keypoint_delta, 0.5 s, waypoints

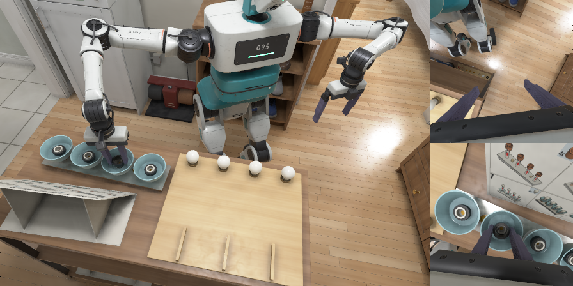R -331 847 558, 0 100 0, -100 0 -5, 44. L 484 772 740, 0 100 0, 95 0 32, 128. Base. Camera 935, 3 79 61, 100 -3 0

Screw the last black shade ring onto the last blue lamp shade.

R498503502491500500510500501 L500500500 B500500500
